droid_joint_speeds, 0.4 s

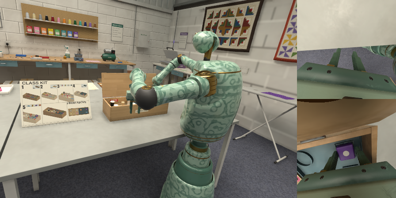R joints -57 128 24 103 113 -51 94, 436 -377 871, 0 0 -100, -68 -73 0, 54. L joints 83 51 -77 120 -137 118 -32, 413 210 992, 0 0 -100, -87 -49 0, 36. Torso joints 340. Base. Camera 111 1054 1368, 25 -92 -31, -95 -29 10

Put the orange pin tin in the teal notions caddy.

[0.28, -0.05, -0.06, 0.12, 0.15, -0.19, 0.01, 0.51, 0.00, 0.00, 0.00, 0.00, 0.00, 0.00, 0.00, 0.67, 0.000, 0.000, 0.000, 0.000]
